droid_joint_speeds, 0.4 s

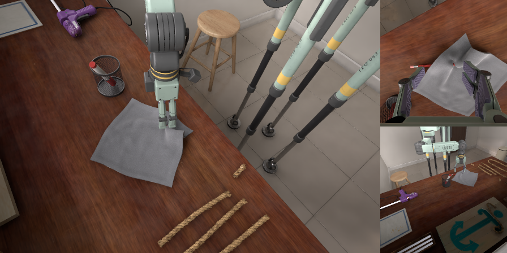R joints -6 96 -87 103 -83 92 -92, 489 424 804, 0 0 -100, -36 93 0, 81. Torso joints 577. Camera 409 791 1312, 0 -54 -84, -98 -16 10

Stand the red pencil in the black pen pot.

[0.00, -0.01, -0.01, 0.00, -0.01, 0.00, -0.06, 0.32, 0.000]
